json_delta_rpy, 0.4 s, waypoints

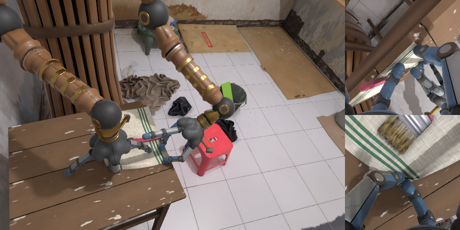R 523 22 735, 0 0 -100, 100 0 0, 0, tips 0 -8 178, 141 0 160, 0 10 172, -148 0 155. L 529 220 735, 2 -77 -64, 100 0 2, 29, tips 0 42 182, 150 0 153, 0 -7 177, -148 0 155. Camera 934 -37 1540, -53 34 -77, 38 91 15

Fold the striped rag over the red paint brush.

{"right": {"position": {"x": -1.1, "y": 0.2, "z": -0.4}, "thumb": {"thumb_x": 0.0, "thumb_y": 0.4, "thumb_z": -0.4}, "index": {"index_x": 0.3, "index_y": 0.0, "index_z": -0.2}, "middle": {"middle_x": 0.0, "middle_y": -11.6, "middle_z": -6.8}, "ring": {"ring_x": 0.4, "ring_y": 0.0, "ring_z": 0.4}}, "left": {"position": {"x": -4.0, "y": -1.3, "z": -3.1}, "rotation": {"roll": 0.3, "pitch": 1.3, "yaw": -0.2}, "grip": 0.08, "thumb": {"thumb_x": 0.0, "thumb_y": -13.0, "thumb_z": -3.0}, "index": {"index_x": -4.0, "index_y": 0.0, "index_z": 4.0}, "middle": {"middle_x": 0.0, "middle_y": 1.5, "middle_z": 2.1}, "ring": {"ring_x": 2.0, "ring_y": 0.0, "ring_z": 2.0}}}
